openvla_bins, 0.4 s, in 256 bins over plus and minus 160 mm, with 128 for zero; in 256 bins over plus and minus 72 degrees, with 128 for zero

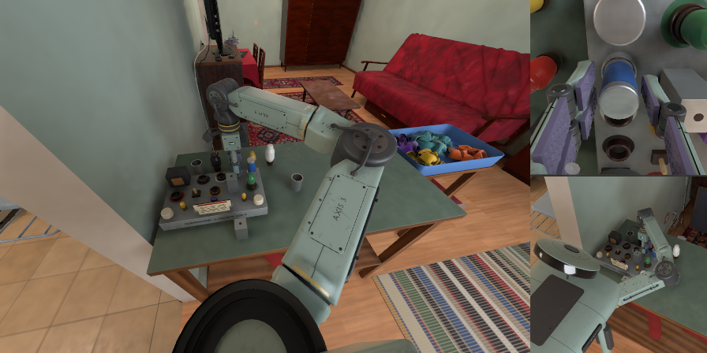R -107 -44 643, 0 70 71, 18 70 -69, 42. Base. Camera 529, 0 -70 -71

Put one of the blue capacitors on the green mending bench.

128 128 128 128 128 128 44 128 128 128
